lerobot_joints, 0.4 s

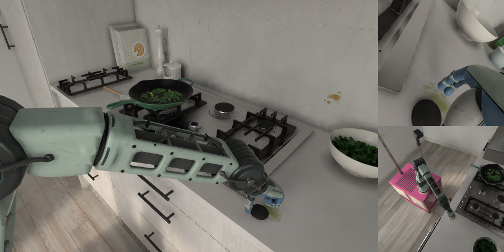R joints 14 14 -10 103 9 27 -9, 864 -299 30, 0 0 -100, 94 -34 1, 68, tips 13 -1 104, 20 80 105, 5 80 105, -9 34 56, -18 33 51. Camera 420 -465 540, 61 60 -52, 70 -71 0
{"j1.pos": 14.2, "j2.pos": 13.6, "j3.pos": -9.6, "j4.pos": 102.9, "j5.pos": 8.7, "j6.pos": 26.6, "j7.pos": -9.2, "grip.pos": 84, "thumb_x.pos": 12.7, "thumb_y.pos": -0.6, "thumb_z.pos": 104.3, "index_x.pos": 19.8, "index_y.pos": 79.8, "index_z.pos": 105.2, "middle_x.pos": 5.1, "middle_y.pos": 79.7, "middle_z.pos": 105.3, "ring_x.pos": -8.5, "ring_y.pos": 33.8, "ring_z.pos": 55.9, "little_x.pos": -18.0, "little_y.pos": 33.0, "little_z.pos": 50.6}

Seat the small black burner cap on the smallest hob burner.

{"j1.pos": 14.2, "j2.pos": 13.5, "j3.pos": -9.4, "j4.pos": 104.5, "j5.pos": 8.9, "j6.pos": 25.2, "j7.pos": -9.4, "grip.pos": 85, "thumb_x.pos": 12.8, "thumb_y.pos": -0.9, "thumb_z.pos": 104.3, "index_x.pos": 19.7, "index_y.pos": 79.8, "index_z.pos": 104.9, "middle_x.pos": 5.1, "middle_y.pos": 80.2, "middle_z.pos": 105.3, "ring_x.pos": -8.5, "ring_y.pos": 33.8, "ring_z.pos": 55.9, "little_x.pos": -17.7, "little_y.pos": 32.7, "little_z.pos": 50.4}
